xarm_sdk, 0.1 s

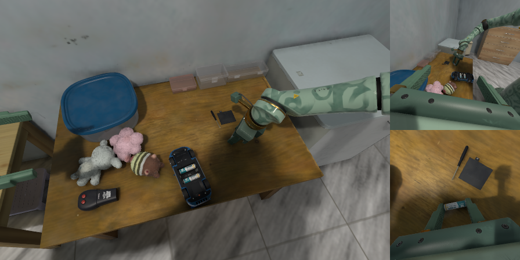R 625 -233 15, 22 23 -95, 70 -71 -1, 49. L 550 236 294, 19 -95 -24, -98 -17 -9, 110. Camera 317 -16 608, 51 -13 -85, -24 -97 0
right.set_servo_cartesian([625.3, -233.0, 15.4, -179.6, -18.5, 44.6])
right.set_gripper_position(382)
left.set_servo_cartesian([550.2, 235.8, 294.3, -158.8, -74.9, -100.6])
left.set_gripper_position(850)

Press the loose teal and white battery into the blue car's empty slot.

right.set_servo_cartesian([624.8, -231.6, 37.7, -179.8, -18.3, 43.4])
right.set_gripper_position(345)
left.set_servo_cartesian([550.4, 235.6, 294.4, -158.8, -74.9, -100.6])
